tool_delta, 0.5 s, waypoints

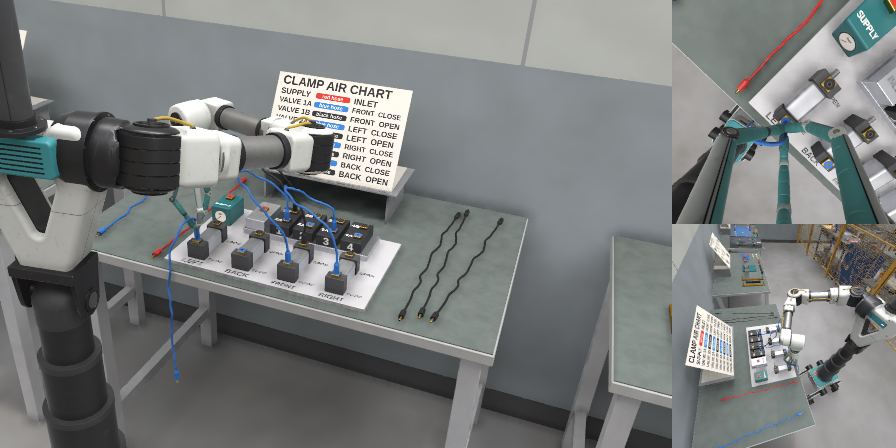R -325 854 1508, 0 100 0, 100 0 -6, 2, tips 0 -4 198, 6 3 197, -10 6 198. Base. Camera 1803, 2 48 87, 100 -5 0

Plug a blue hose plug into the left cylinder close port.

R500500500500500500498t500504499i496498499m506496498 B500500500
